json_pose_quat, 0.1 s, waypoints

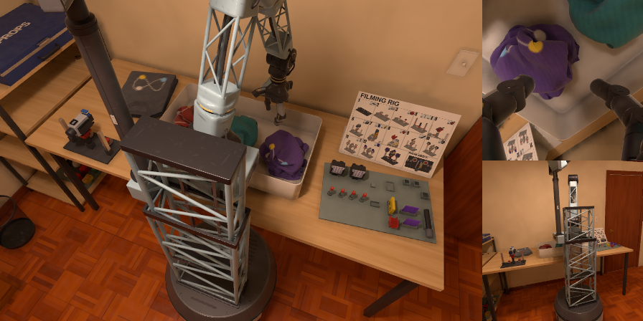R 433 -92 262, 1 3 -100, 75 66 2, 67, tips 0 -46 176, 30 123 159, 0 44 178, -30 125 157. Base. Camera -507 -310 1181, 57 22 -79, 36 -93 0
{"arm": {"position": [0.433, -0.092, 0.262], "rotation": [0.001, -0.412, -0.911, -0.014], "gripper": 0.067, "thumb": [0.000, -0.046, 0.176], "index": [0.030, 0.123, 0.159], "middle": [0.000, 0.044, 0.178], "ring": [-0.030, 0.125, 0.157]}, "base": [0.000, 0.000, 0.000]}

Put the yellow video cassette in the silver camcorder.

{"arm": {"position": [0.404, -0.355, 0.260], "rotation": [0.000, -0.543, -0.840, -0.002], "gripper": 0.068, "thumb": [0.000, -0.047, 0.176], "index": [0.030, 0.126, 0.156], "middle": [0.000, 0.045, 0.178]}, "base": [0.000, 0.000, 0.001]}
